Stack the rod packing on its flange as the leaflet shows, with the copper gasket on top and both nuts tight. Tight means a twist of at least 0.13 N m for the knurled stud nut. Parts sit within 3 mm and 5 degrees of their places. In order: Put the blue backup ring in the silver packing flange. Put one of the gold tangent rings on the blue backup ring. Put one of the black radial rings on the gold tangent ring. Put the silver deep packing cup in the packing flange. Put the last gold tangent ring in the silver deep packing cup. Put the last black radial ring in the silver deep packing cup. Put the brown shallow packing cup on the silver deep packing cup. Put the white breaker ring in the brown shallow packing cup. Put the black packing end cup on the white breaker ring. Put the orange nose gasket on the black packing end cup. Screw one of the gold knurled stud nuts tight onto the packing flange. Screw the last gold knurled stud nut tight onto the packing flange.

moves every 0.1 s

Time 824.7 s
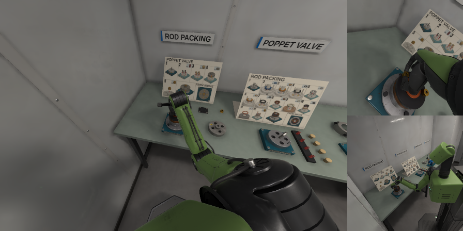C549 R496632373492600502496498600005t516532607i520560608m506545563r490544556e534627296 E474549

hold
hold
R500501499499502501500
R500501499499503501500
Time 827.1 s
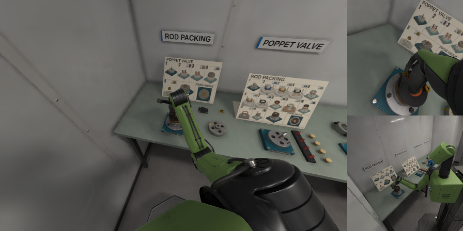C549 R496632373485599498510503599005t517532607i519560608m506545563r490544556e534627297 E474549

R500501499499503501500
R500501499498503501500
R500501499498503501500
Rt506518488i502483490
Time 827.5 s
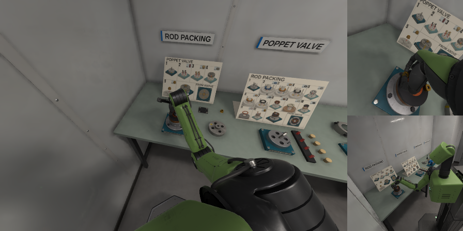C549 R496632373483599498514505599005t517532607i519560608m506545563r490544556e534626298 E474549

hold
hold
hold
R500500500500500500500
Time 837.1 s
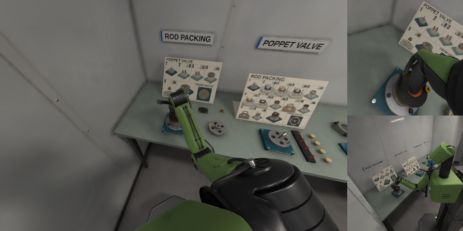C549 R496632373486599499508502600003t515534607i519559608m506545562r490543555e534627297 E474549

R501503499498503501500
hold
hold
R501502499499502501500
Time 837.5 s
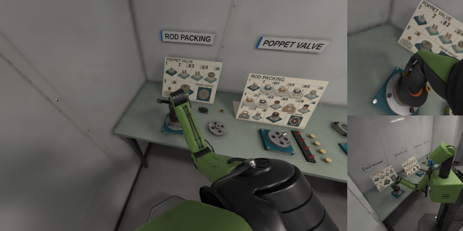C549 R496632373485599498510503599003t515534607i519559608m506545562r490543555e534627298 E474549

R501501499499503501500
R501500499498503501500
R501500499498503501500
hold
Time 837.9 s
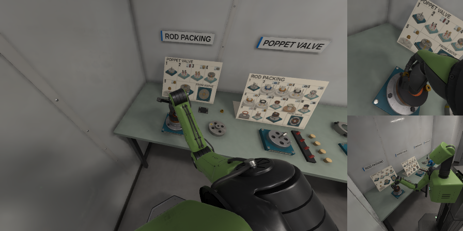C549 R496632373483599497514505599003t515533607i519559608m506545562r490543555e533626298 E474549

hold
R500502498500501501500
R500503498499502501500
R499503498498503502500
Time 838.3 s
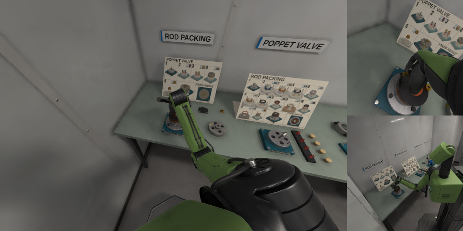C549 R496632373482598498515505599003t515534607i519559608m506545562r490543555e533626298 E474549

hold
hold
hold
R499503498499501501500
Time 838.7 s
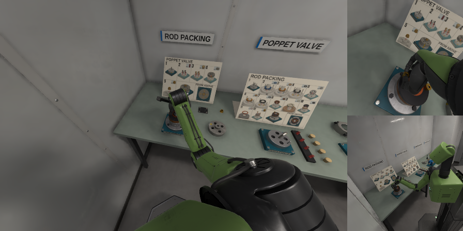C549 R495632373481598497517507598003t514534607i519559608m506545562r490543555e533626298 E474549

R499503498498502501500
R499503498498503501500t507519488
hold
hold
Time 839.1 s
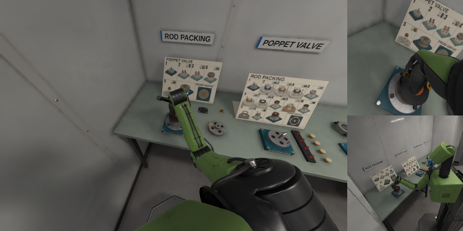C549 R495632373479598496519508598003t514534607i519559608m506545562r490543555e533626298 E474549

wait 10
Rt507519487i502483490
hold
hold
hold
hold
hold
R499500500500500500500
hold
hold
hold
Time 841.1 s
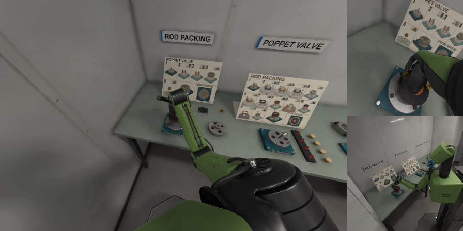C549 R496632373480598496520508598003t515534607i520559608m506545562r490543555e533626298 E474549

hold
R499500500
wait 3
R498501499t505513493i501489495
R497502499t501502499i500498499
R497502499501495498500t500499500i500501500
R497502499502490495500t499497500i499503500
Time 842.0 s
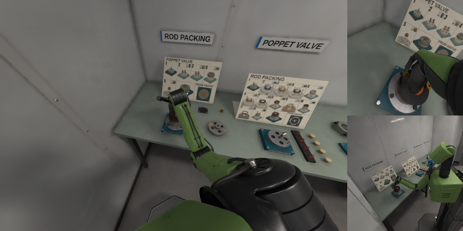C549 R495632373480598496518507598004t516533607i520560608m506545562r490543555e532626298 E474549

R498501499504486492500t500495501i500504500
R500499500505486492500t500493502i499506500m500499502r500499502
R501499501505486492500t501495500i498506500m500499506r500499505
R501499501505487492500m500500507r500499506
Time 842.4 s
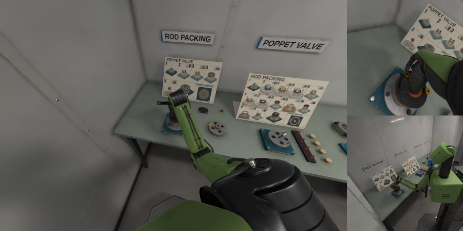C549 R496633373492600499499501600013t515527608i519566608m506544565r490542557e533627297 E474549

R500499501505487492500t501500498m500500506r500499505
R500499501505487492500t501500499m500500506r500499505
R500499501505487492500r500499504
R501500501505488492500m500500503r500499503
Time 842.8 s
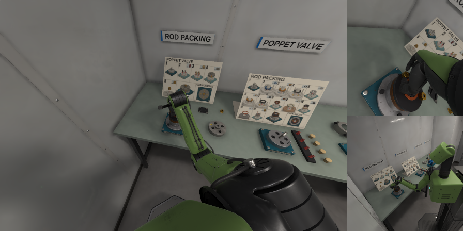C549 R496632374501600505482496598014t517526606i518568608m506544572r490541564e533627296 E474549

R501500500503492495500i499500500
R500500500
hold
R500500500500500500500
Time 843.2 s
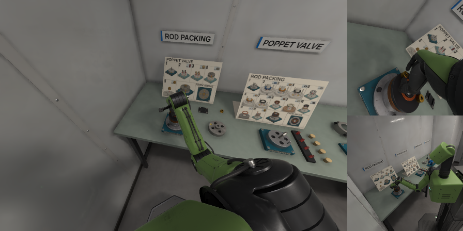C549 R497632374507599509473493596015t517526606i517568608m506544574r490540566e533628296 E474549

R500500500
Rt501504500i501496500
R499500499t501505500i501495500
R499501498t500504500i500495500
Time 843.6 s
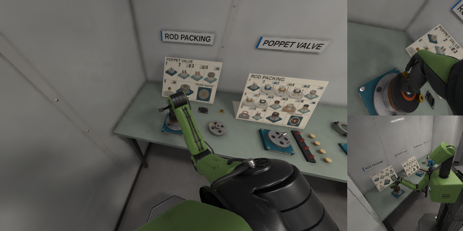C549 R497632374507599509473493596009t518529606i518564608m506544574r490540566e533628296 E474549

Rt499499500i500495500
R499501499t500497500i501495500
Ri501495500
R500501499t501503499i501496498
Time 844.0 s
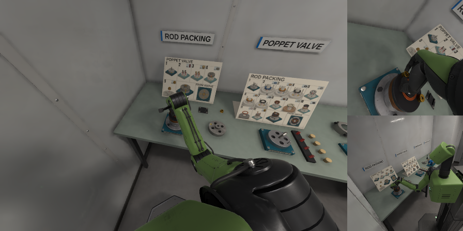C549 R496633373506599509473493596009t517528606i519559608m506544574r490540566e533628295 E474549

Rt501511496i501491494m500500498r500500498
Rt502518493i503484490m500500497r500500497
R501500499500500500500t502517492i504483489m500500497
Rt502518491i504481488m500500497r500500497
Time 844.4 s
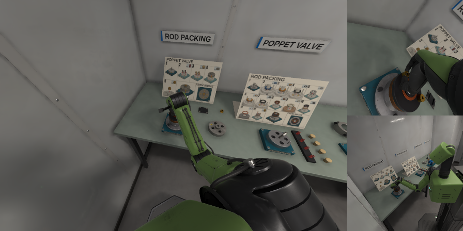C549 R496633373507599509473493596005t518532606i518560608m506544571r490540563e533628295 E474549

Rm500500497r500500497
Rm500500497
Rm500500497r500501497
hold
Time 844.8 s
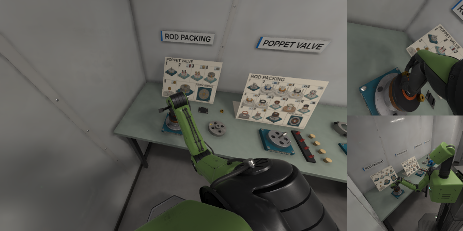C549 R496632373507599509473493596005t518532606i518560609m506544567r490541559e533628295 E474549

Rm500500497r500501497
R501501500499503502500
R501501500498506504500m500500497r500501498
R501500500498507505500
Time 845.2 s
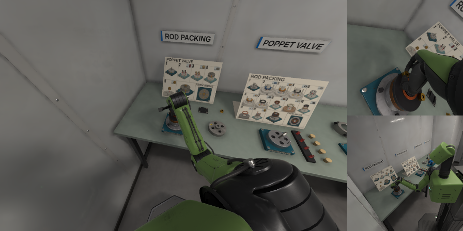C549 R496632373504600507478494597004t517533606i519560609m506544564r490542556e534628295 E474549

R501500500498507505500
R501500500498506504500
R501500499498506503500
R502500499499505503500
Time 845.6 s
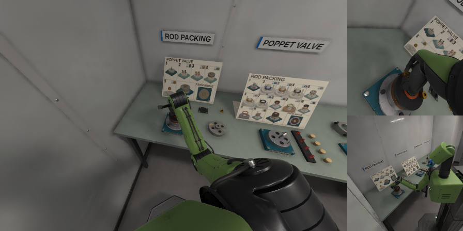C549 R496632373499600504486496599004t516533607i519560609m506544563r490542556e534628296 E474549

R502500499499504503500
R501500499499504502500
R501500499499504502500
hold
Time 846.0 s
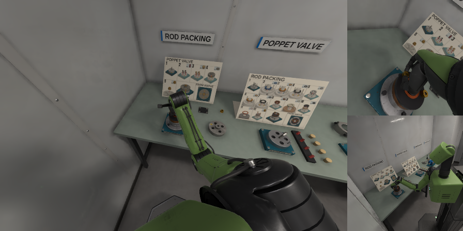C549 R496632373496600503491496600004t516533606i519559609m506544563r490542556e534627296 E474549

R501500499500501501500
hold
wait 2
R501500499499501501500
R501501499499502501500
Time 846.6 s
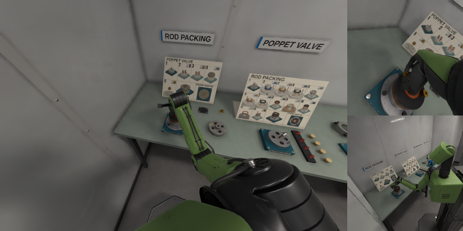C549 R496632373495600503492497600004t516533607i519559609m506544563r490542556e534627296 E474549

R501501499499503502500
hold
hold
R501501499499502501500
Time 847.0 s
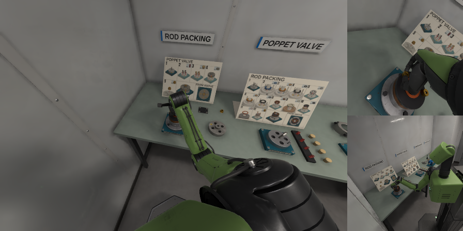C549 R496632373494600502494497600003t516533606i519559608m506544563r490542556e534627296 E474549

R501501499499503501500
R502501499499503501500
R502501499499503501500t505517490m500501500r500501500
hold
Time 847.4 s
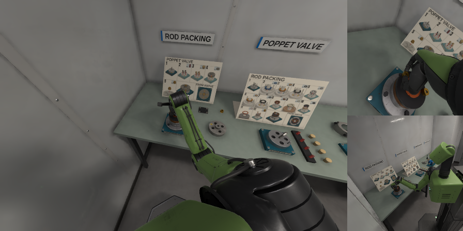C549 R496632373492600501498499600004t516533607i519559608m506545563r490543556e534627296 E474549

hold
R501501499500501501500
R501501499499502501500
R501501499499503501500
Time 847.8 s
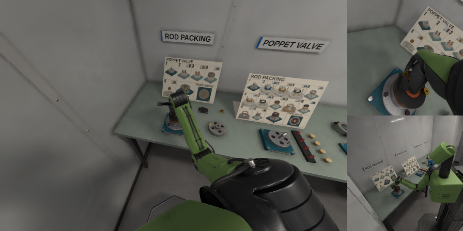C549 R496632373491600501500499600004t516533607i519559608m506545563r490543556e534627296 E474549

R501501499499503501500
hold
hold
R501501498499502501500
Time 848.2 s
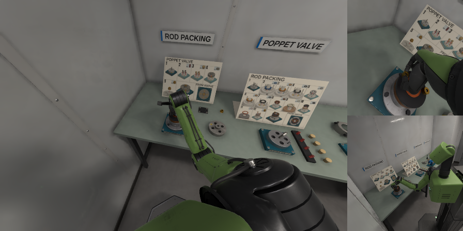C549 R496632373490599500502500600004t516533607i519559608m506545563r490543556e534627297 E474549

hold
R501501499499503501500
R501501499499503501500t505517489i503482489
hold
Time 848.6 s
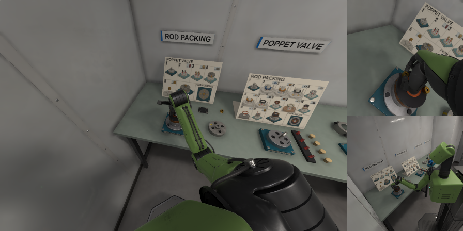C549 R496632373488599500505501600004t516533607i519559608m506545563r490543556e534627297 E474549

hold
R500500500500500500500
hold
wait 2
Rt505516490i502485491
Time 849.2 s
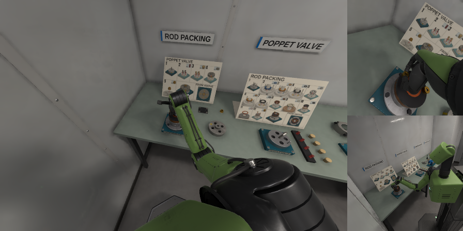C549 R496632373488599500505501600004t516533607i519559608m506545563r490543556e534627297 E474549

Rt502507497i501493497
Rt499499500i499500500
Rt499498500i499502500
Rt499496501i499504500
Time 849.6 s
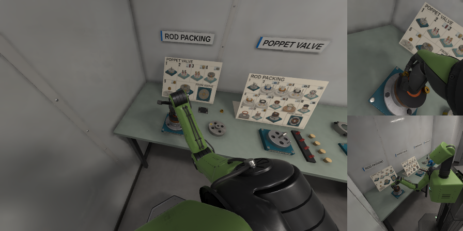C549 R496632373488599500505501600005t516532607i519559609m506545563r490543556e534627297 E474549

Rt500495501i500505500
Rt500495499i498507499m500499504r500498504
Rt501497499m500500506r500499505
Rm500500506r500499505
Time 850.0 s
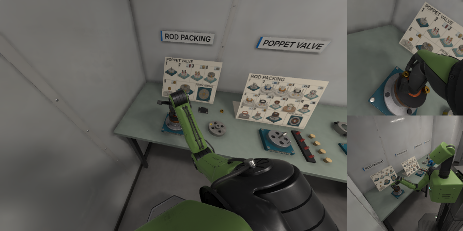C549 R496632373488599499505501600014t516526607i517567608m506544567r490542559e534627297 E474549

Rm500500506r500499505
Rm500499505r500499504
R500499499500495497500r500499504
R499499499500489493500
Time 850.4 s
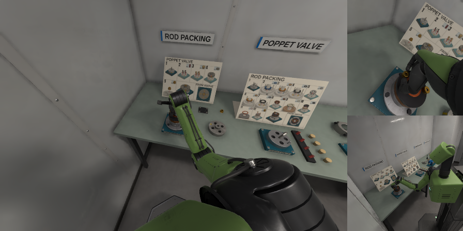C549 R496632373490599499503501600015t517526607i517568608m506544573r490541565e534627297 E474549

R499499500501485490500m500500501
R499499501501485490500
R499499500501489493500
R500499500500495497500
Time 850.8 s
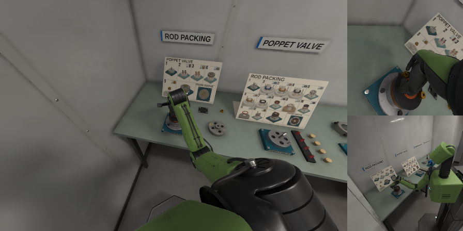C549 R497632373502600500485501599015t517526607i517568608m506544574r490540566e532626298 E474549

hold
R500500500
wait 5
R500499499t501505500i501495500
hold
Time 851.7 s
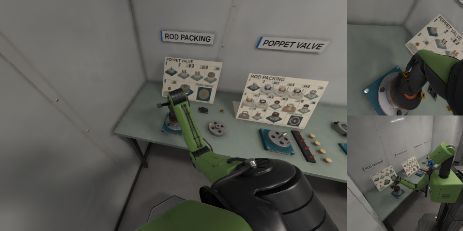C549 R497632373503600500483501599013t517527607i517567608m506544574r490540566e532626298 E474549

R500499500i500495500
Rt500502500i500495500
Ri501495500
Rt500499500i500499500
Rt500504497i501494497m500500499r500500499
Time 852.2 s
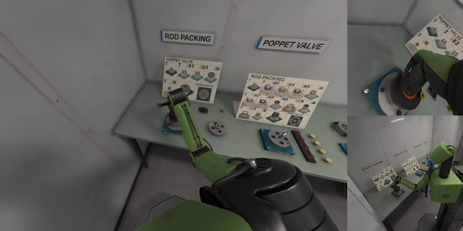C549 R496632373503600500483501599006t518531606i518561608m506544574r490540566e532626298 E474549

Rt501512493i502488492m500500497r500500497
Rt502517491i504484490
Rt502515492m500500497r500500497
Rt502517492i504482490m500500497r500500497
Rm500500497
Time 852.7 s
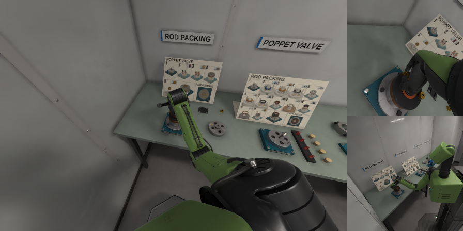C549 R497632373503600500483501599005t518533606i518561608m507544570r490540562e532626298 E474549

Rt502517491i504482489m500500497r500501497
Rm500500497
Rm500500497r500501497
R501501499502502502500
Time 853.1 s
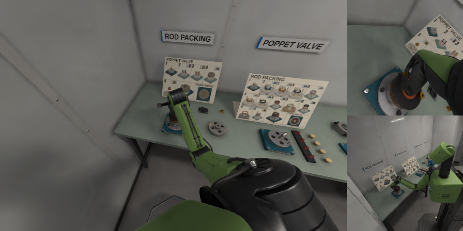C549 R496632373503600500483501599005t518533606i518560608m507544566r490542559e532626298 E474549

R501501499504504504500i504482488m500500497r500501498
R501501499505505506500
R501501499505505506500
R501501499506505506500m500501499r500501499
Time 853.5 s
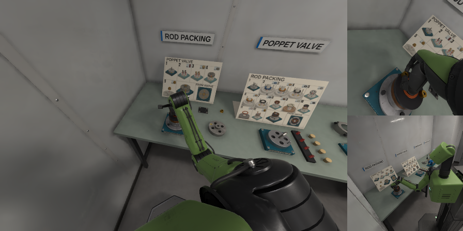C549 R496632373496600506489494599004t517533606i518561609m507544563r490542557e534628295 E474549

R501501499506505507500
R501501499506504507500
R501501499506504507500
R501501500505504506500t504515493i504481487
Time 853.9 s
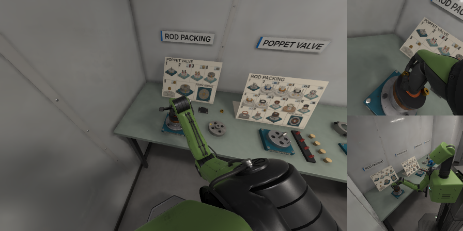C549 R496632373487598514496485599005t516533605i518561609m507545562r490543556e538630291 E474549

R501500500503504505500
R501500500502503504500
R501501500501503504500
hold
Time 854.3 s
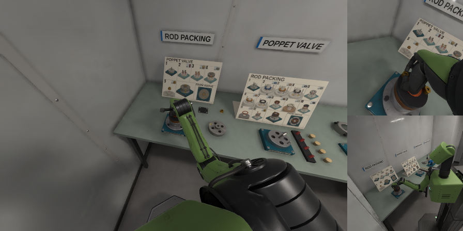C549 R496631373483597517500483598005t516533605i518561609m507545562r490543556e540631289 E474549

hold
hold
R501501500501501501500
R501501500501502502500t505515494i504480486
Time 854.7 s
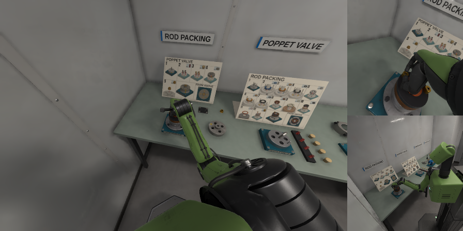C549 R496631373481596518503482598005t516533605i518561609m507545562r490543556e540631289 E474549

R501501500500502502500
R501502500500502502500
hold
hold
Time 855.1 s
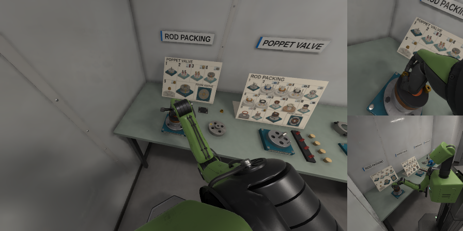C549 R496631373479596518505482598005t516533606i518561609m507545562r490543556e540631289 E474549

R501502500500501502500
R501502500500502502500
R500502500500502503500
R500503500500502502500
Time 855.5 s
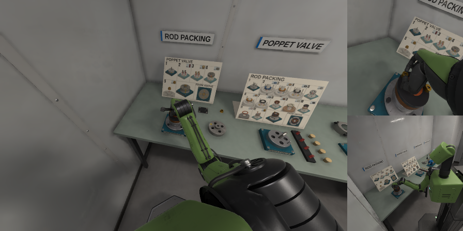C549 R496631373477595519508482598005t516533606i518561609m507545562r490543556e540631288 E474549

hold
R500503500500501501500
hold
hold
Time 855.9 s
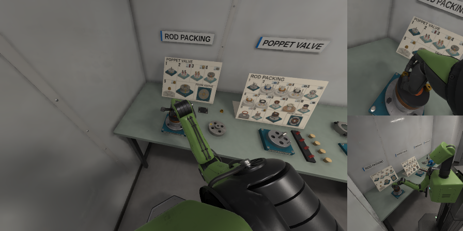C549 R496631373476595519509482598005t516533606i518561609m507545562r490543556e541632288 E474549

R500503500500501501500
Rt506515494i504480486
R501502499500502502500
R501502499500502503500
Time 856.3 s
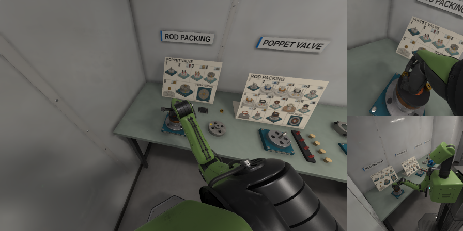C549 R496631373474594520511483598004t516533606i518561609m507545562r490543556e541632287 E474549

hold
hold
R501502500500501501500
R501502500500502502500
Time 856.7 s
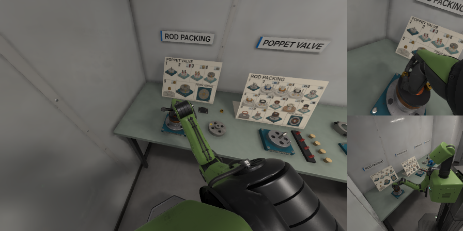C549 R496631373472594521513482598004t516533606i518561609m507545562r490543556e541632287 E474549

R501503500501502503500
R501503500501502503500
Rt507515494i504480485
hold
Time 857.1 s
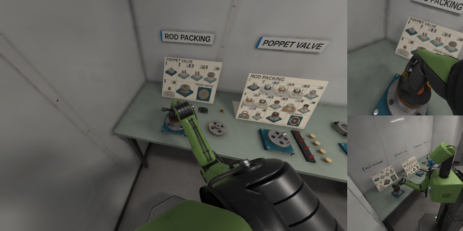C549 R496631373470593522515482597004t516533606i518561609m507545562r490543556e542632286 E474549

hold
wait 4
Rt508515495
hold
hold
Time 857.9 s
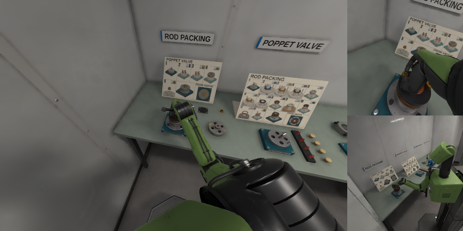C549 R496631373470593522516482597005t516533606i519561609m507545562r490543556e542632286 E474549

hold
hold
hold
R500503500500501501500
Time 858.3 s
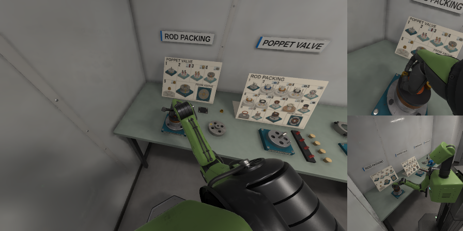C549 R496631373470593522516482597005t517533606i519561609m507545562r490543556e542632286 E474549

R500503500500502502500
R500503500500503503500
R500503500500502503500
hold
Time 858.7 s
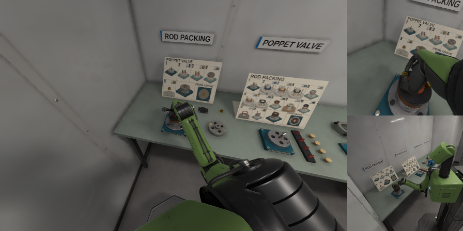C549 R496631373467591523519482597005t516533606i519561609m507545562r490543556e543632286 E474549

hold
R500503500500501501500
R500503500501502503500
R500503500501502503500
